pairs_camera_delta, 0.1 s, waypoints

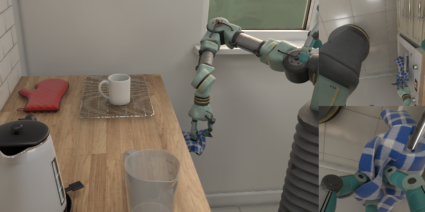R 157 124 1469, -3 91 42, -99 -9 11, 6, tips 0 -7 144, 10 7 146, -12 6 144. L 394 -124 851, -3 90 43, -88 18 -44, 142, tips 0 82 147, 71 -41 147, -71 -41 147. Camera 1494, 3 -91 -42

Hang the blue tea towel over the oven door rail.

R: position x=+2 y=+54 z=+25 rotation rx=+0.1 ry=-0.4 rz=+0.8 grip=+10 thumb thumb_x=+0 thumb_y=+19 thumb_z=-12 index index_x=-28 index_y=-17 index_z=-23 middle middle_x=+25 middle_y=-14 middle_z=-18 | L: position x=+0 y=+1 z=-1 rotation rx=+0.0 ry=+0.3 rz=+0.1
